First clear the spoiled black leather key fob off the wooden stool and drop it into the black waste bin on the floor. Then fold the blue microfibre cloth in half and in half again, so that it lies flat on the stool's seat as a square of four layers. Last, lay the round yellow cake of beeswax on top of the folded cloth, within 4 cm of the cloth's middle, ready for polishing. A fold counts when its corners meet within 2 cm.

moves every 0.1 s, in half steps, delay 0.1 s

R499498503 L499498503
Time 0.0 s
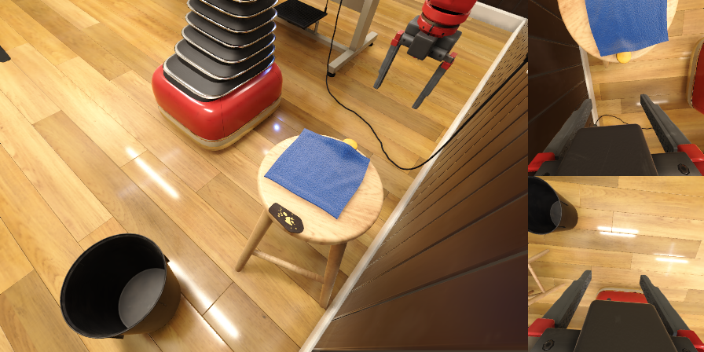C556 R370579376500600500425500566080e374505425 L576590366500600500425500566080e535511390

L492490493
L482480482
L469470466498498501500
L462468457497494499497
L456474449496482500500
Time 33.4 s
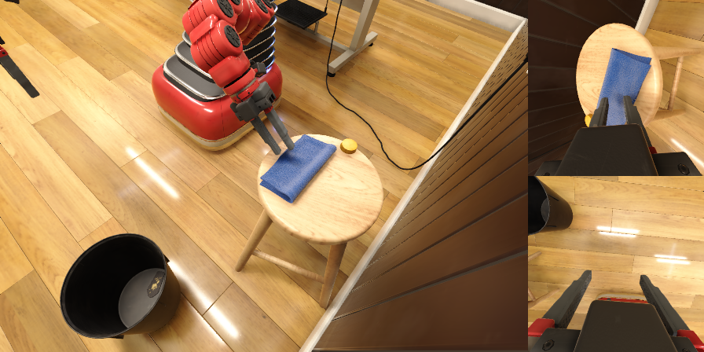C556 R370600376500600500425500566080e374526425 L518611342557576469421561503030e496570405

L496492466490438537503e475452421
Re498498496 L495494464490438537500e470454423
L494492462489440535500
L495494464489440535500
R501498502 L495496464489440535505e464442429
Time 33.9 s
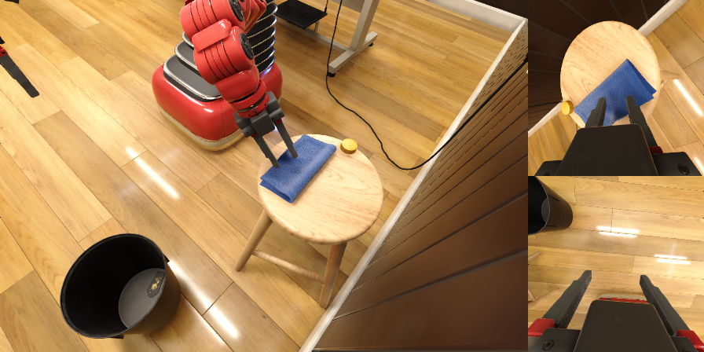C556 R370600376500600500425500566080e374526425 L518610334545589487416537461033e490559389

L496500466490440532500e462442430
L495506469491442531500
L494524471497448529500e472444422
L497540472505458527500e491440417
L497544477508470520500
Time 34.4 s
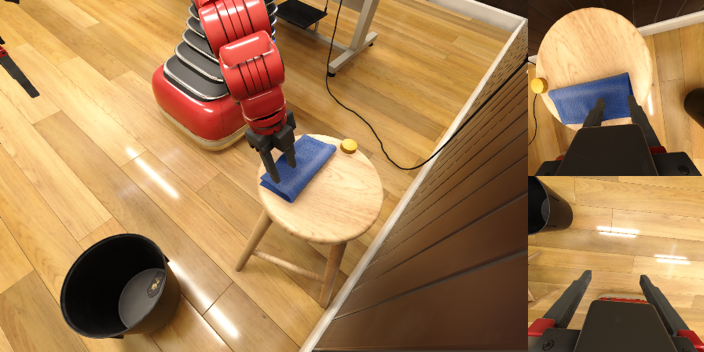C556 R371600376500600500425500566080e375526425 L516613327525597499434516426038e484547373

L501532479506482512500
L503516487
hold
L504500500498500501500
R501498502 L503496501
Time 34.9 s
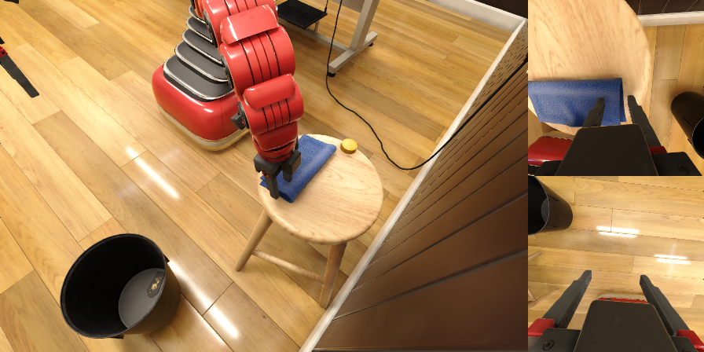C556 R370600376500600500425500567080e374526426 L516619324517598505442514420038e486540365

hold
hold
L499502503
L500512504
L502520504
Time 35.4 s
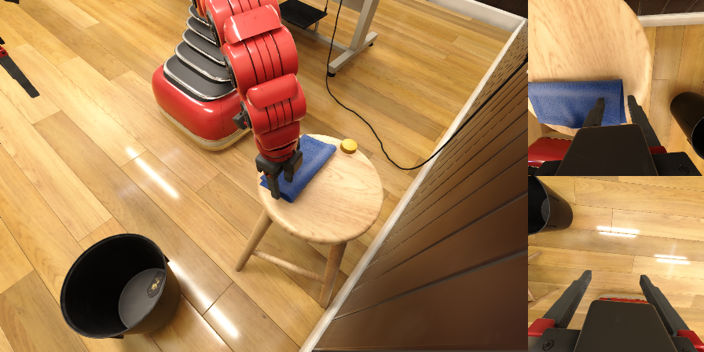C556 R370600376500600500425500566080e374526425 L516620324516599505442514420038e486540365

L502516504
L504510503
L501504502
L501502502500500500490
hold
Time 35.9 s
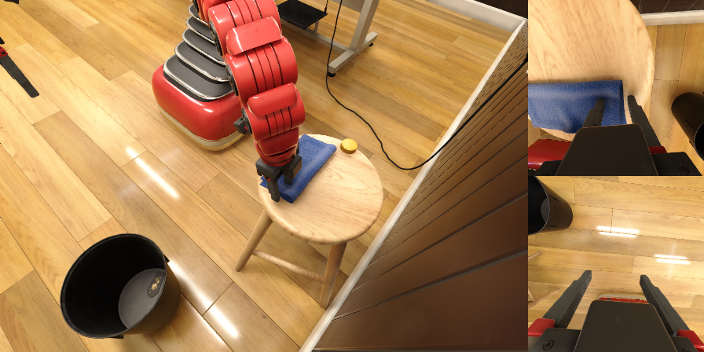C556 R370600376500600500425500566080e374526425 L517623324516599505442514420038e487541365

L501502502500500500481
hold
L498500501497500499491
hold
R501498502 L498502501500502500495
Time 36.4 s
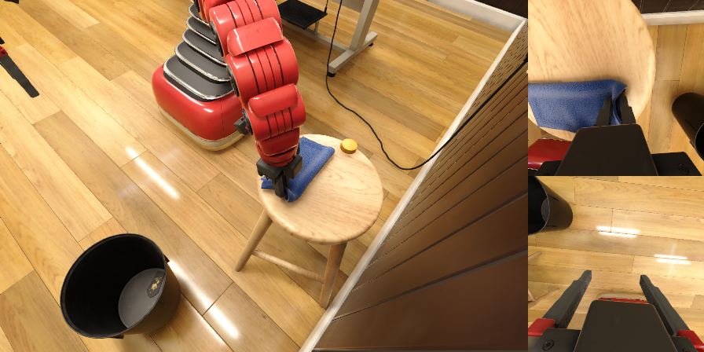C556 R370600376500600500425500566080e374526425 L517623324517598505442514420011e487542365

L498502501500500500495
hold
hold
L499502503
hold
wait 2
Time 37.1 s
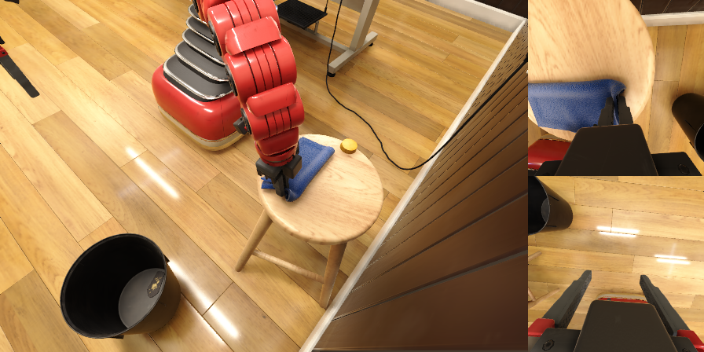C556 R370600376500600500425500566080e374526425 L517623324517598505442514420007e487542365

L501498502
Le505516502
L501498502e507524505
Le509532509
Le509528509
L499500503499502503500
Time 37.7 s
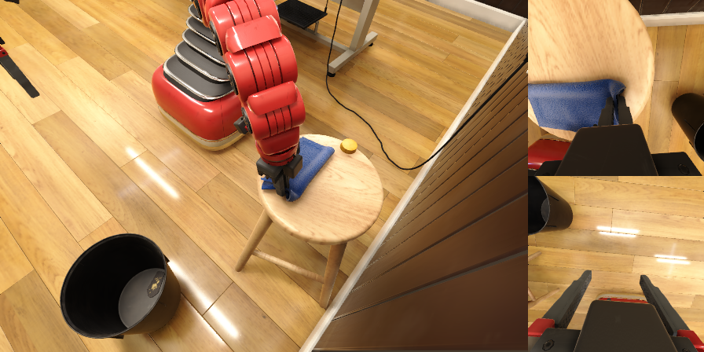C556 R370600376500600500425500566080e374526425 L517622324517598505442514420007e488546366

L499496507493500508500
L500490509486500512500e523528540
L505476511475500517500e537526564
L509462509469500523500e563522580
L512454514465500524500
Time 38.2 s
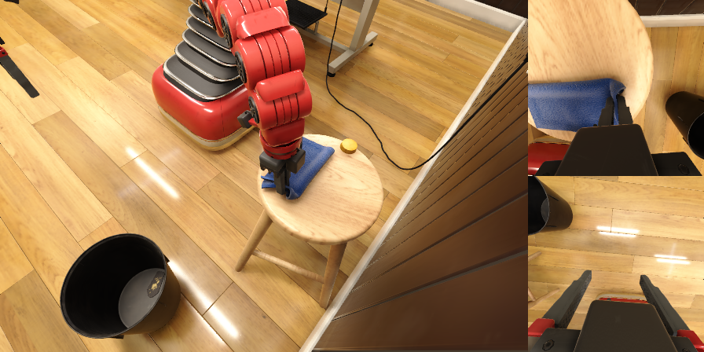C556 R370601376500600500425500566080e374526425 L517620325510599496441502419006e495551376

L512452514464502525500
L512458519464502525500
R499498503 L513464525464502527500e605524604
Re503498496 L515470530465500529500e603536605
L515472530465502529500
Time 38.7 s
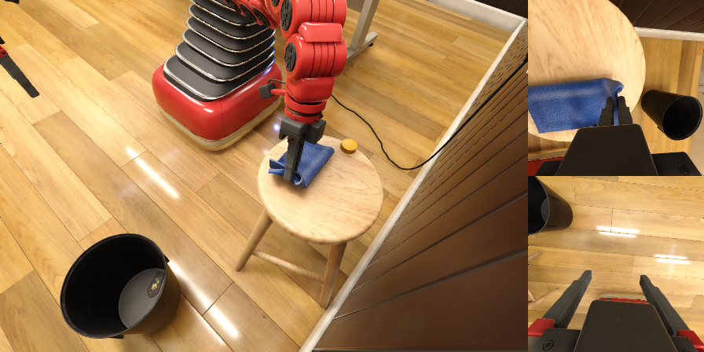C556 R370600376500600500425500566080e374526425 L520612328493595471443472423006e516556397

L518476531464502530500
L520478535463500528490
L527484544463500528500
L534486550463500528500
R499498503 L541492558464500527500
